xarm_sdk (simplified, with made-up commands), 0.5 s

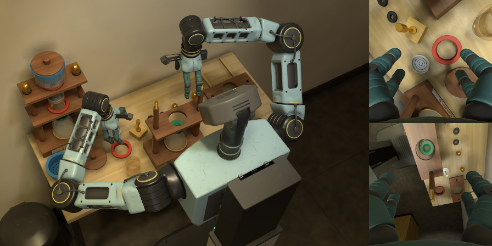R 350 -37 387, 0 0 -100, 97 -25 0, 102, tips 18 -59 131, 19 59 131, -19 59 131, -19 -59 131. L 444 177 124, 2 -32 -95, -78 59 -22, 84, tips 18 50 131, 19 -50 131, -19 -50 131, -19 50 131. Camera -500 546 1671, 46 -32 -83, -50 -87 6
right.set_servo_cartesian([350.4, -36.6, 386.6, 179.9, -0.2, 75.6])
right.set_gripper_position(775)
right.move_thumb(18.3, -58.8, 131.3)
right.move_index(18.6, 59.2, 131.2)
right.move_middle(-18.6, 59.2, 131.2)
right.move_ring(-18.6, -59.3, 131.3)
left.set_servo_cartesian([444.0, 177.0, 123.8, -167.0, -13.7, -130.0])
left.set_gripper_position(639)
left.move_thumb(18.3, 50.3, 131.1)
left.move_index(18.6, -49.9, 131.0)
left.move_middle(-18.6, -49.9, 131.3)
left.move_ring(-18.6, 49.6, 131.2)

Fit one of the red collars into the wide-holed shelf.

right.set_servo_cartesian([380.2, -139.5, 391.8, 179.8, -0.1, 52.1])
right.move_index(18.6, 59.5, 131.2)
right.move_middle(-18.6, 59.5, 131.2)
right.move_ring(-18.6, -59.2, 131.4)
left.set_servo_cartesian([424.1, 184.2, 51.9, -180.5, -0.6, -140.1])
left.set_gripper_position(642)
left.move_thumb(18.3, 50.5, 131.1)
left.move_index(18.6, -50.5, 130.9)
left.move_middle(-18.6, -50.1, 131.3)
left.move_ring(-18.6, 49.6, 131.0)
